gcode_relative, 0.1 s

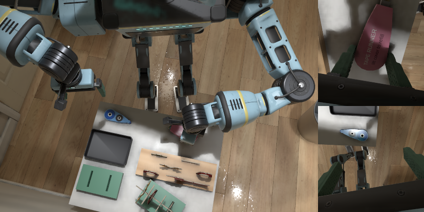R 342 -264 1021, 0 0 -100, 0 -100 0, 110. L 442 73 808, 0 0 -100, -91 42 0, 53. Base. Camera 681 -19 1819, -33 -2 -94, 6 100 -4

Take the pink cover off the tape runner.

T2 G91 G1 X0.1 Y-0.1 Z2.4 A0.0 B0.0 C0.0 S47.2
